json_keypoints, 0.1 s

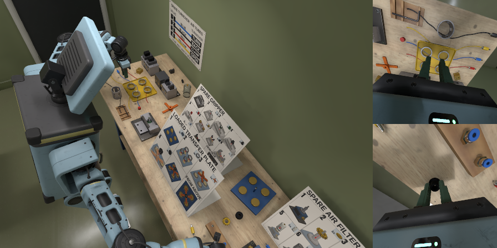R 305 -735 22, 1 0 -100, 86 -51 1, 21. L 403 342 173, 1 0 -100, -1 100 0, 21. Base. Camera 77 -789 1170, 36 50 -79, 86 -51 6
{"right": {"points": [304.0, -735.2, 141.7, 287.2, -724.9, 21.5, 322.6, -745.8, 21.8]}, "left": {"points": [401.4, 341.9, 293.3, 402.5, 362.6, 173.3, 402.7, 321.5, 173.3]}, "base": [0.0, 0.0, 0.000]}

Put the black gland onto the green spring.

{"right": {"points": [303.8, -735.1, 147.7, 290.4, -726.8, 27.5, 319.4, -743.9, 27.8]}, "base": [0.0, -0.1, 0.000]}
